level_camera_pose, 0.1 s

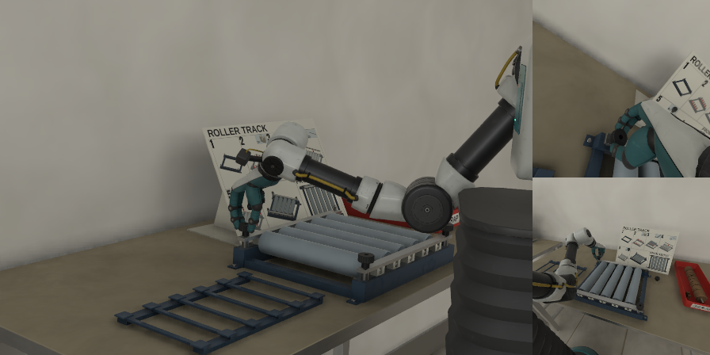R -23 441 1698, -1 100 0, -64 0 77, 23, tips 16 27 124, 23 65 125, 5 65 125, -10 43 56, -22 42 51. Base. Camera 532, 1 19 98, 100 -5 0
R494610675499600500436500577023t500500500i500500500m500500500r500500500l500500500 B500500500

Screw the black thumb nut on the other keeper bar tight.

R495610675500600500459500591008t502538483i498479492m500479490r500499501
